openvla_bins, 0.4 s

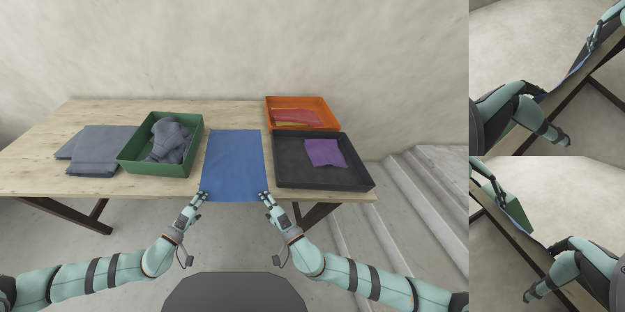R 109 178 565, -33 -12 94, -28 -93 -22, 79, tips 13 -7 104, 17 85 106, 3 85 105. L -117 180 565, 34 -11 93, -28 94 21, 80, tips 12 6 104, 18 -87 105, 4 -86 105. Base. Head 0 40. Camera 1323, 0 -64 -77

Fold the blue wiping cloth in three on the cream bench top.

128 129 127 128 128 128 237 128 128 128 129 128 127 129 128 128 128 129 126 128 128 128 246 128 128 128 128 128 128 128 128 128 128 128 128 128 128
